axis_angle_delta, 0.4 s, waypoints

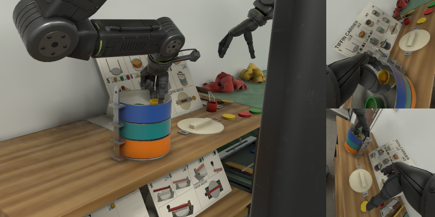R 516 -156 242, 0 0 -100, 28 96 0, 81, tips 13 -10 103, 18 89 104, 3 89 105, -11 90 102, -24 88 86. L 383 137 149, 0 2 -100, -100 0 0, 46, tips 13 -10 105, 20 -69 105, 6 -69 105, -8 -34 56, -18 -33 50. Base. Camera -537 379 414, 92 -26 -29, -26 -96 3

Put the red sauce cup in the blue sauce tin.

right position: 0.0 0.0 0.0
left position: 0.5 0.4 4.1; rotation: -0.13 -0.03 -0.99 6.9; thumb: 0.0 0.0 0.0; index: 0.0 0.0 0.0; little: 0.0 0.0 0.0
base: 0.0 0.0 0.0
